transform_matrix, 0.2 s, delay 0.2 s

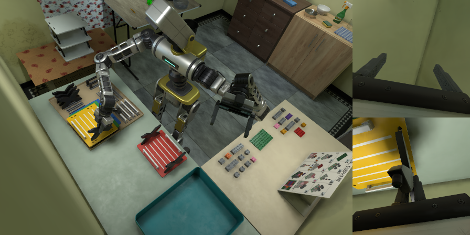R 552 -115 136, 42 -4 -91, 9 100 0, 12. L 393 490 652, 93 34 -17, -34 94 0, 110. Base. Camera 875 558 1268, -51 -30 -81, -64 76 12
right matrix: -0.904 0.087 0.419 0.552 0.078 0.996 -0.039 -0.115 -0.421 -0.003 -0.907 0.136; gripper: 0.012
left matrix: -0.162 -0.342 0.926 0.393 -0.062 0.940 0.337 0.490 -0.985 -0.002 -0.173 0.652; gripper: 0.110
base: 0.000 0.000 0.000

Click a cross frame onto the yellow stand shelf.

right matrix: -0.904 0.087 0.419 0.552 0.077 0.996 -0.040 -0.115 -0.421 -0.004 -0.907 0.117; gripper: 0.000
left matrix: -0.162 -0.342 0.926 0.393 -0.062 0.940 0.337 0.490 -0.985 -0.003 -0.173 0.652
